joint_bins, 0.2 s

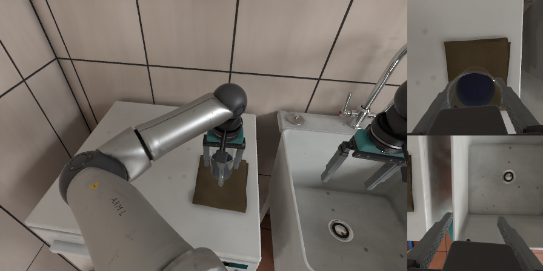R joints 83 34 -76 118 84 -101 86, 358 -62 153, 9 0 -100, -7 -100 0, 80. L joints 64 54 -64 108 70 -93 52, 423 216 80, 14 1 -99, 6 -100 0, 70. Torso joints 258. Camera 30 215 553, 72 9 -69, 14 -99 1

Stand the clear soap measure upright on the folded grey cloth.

128 128 128 128 128 128 128 255 123 126 126 127 122 133 129 203 128
